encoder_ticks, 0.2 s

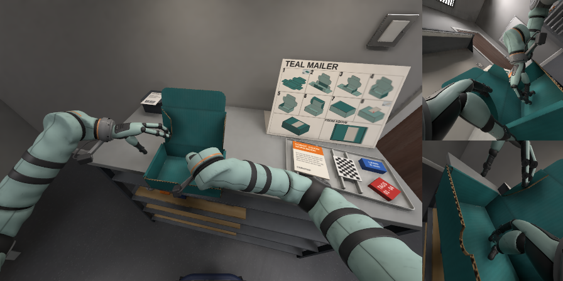R joints 69 22 -53 115 65 -118 100, 470 61 852, 8 4 -100, 92 39 9, 0, tips 16 63 90, 17 63 105, 4 29 98. L joints 41 55 -6 108 130 -75 -20, 511 175 949, 15 -52 -84, -23 81 -54, 81, tips 13 10 103, 18 -90 104, 3 -88 105. Torso joints 156. Base. Head 0 31. Camera 207 2 1270, 70 0 -71, 0 -100 0
2834,2293,1444,3361,2786,705,3181,0,16,63,90,17,63,105,4,29,98,2511,2678,1982,3272,3525,1198,1823,81,13,10,103,18,-90,104,3,-88,105,156,0,0,2048,2047,2406

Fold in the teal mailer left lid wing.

2832,2291,1440,3351,2789,710,3175,0,17,69,85,17,46,101,4,29,98,2518,2677,1974,3267,3523,1195,1826,81,13,10,103,18,-90,104,3,-98,104,156,0,0,2048,2046,2406
